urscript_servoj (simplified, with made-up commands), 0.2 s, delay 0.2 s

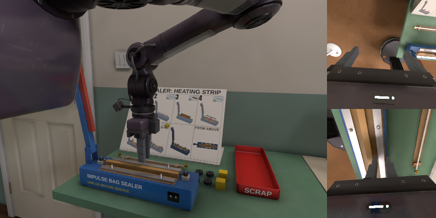R joints 94 31 -113 113 -69 -5 82, 391 -99 92, 1 0 -100, 100 -1 1, 20. L joints 140 43 -132 96 -84 34 132, 494 289 346, 0 0 -100, 0 -100 0, 110. Torso joints 766. Base. Camera -130 -349 341, 92 33 -18, 34 -94 0
right: servoj([1.6486, 0.5355, -1.9767, 1.9761, -1.2049, -0.0910, 1.4265])
right: rq_move(210)
left: servoj([2.4490, 0.7529, -2.2995, 1.6750, -1.4596, 0.5872, 2.2955])
left: rq_move(0)
set_torso([0.766])
set_base([0.000, 0.000, 0.0000])

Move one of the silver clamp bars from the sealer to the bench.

right: servoj([1.6435, 0.5344, -1.9792, 1.9710, -1.2002, -0.0959, 1.4217])
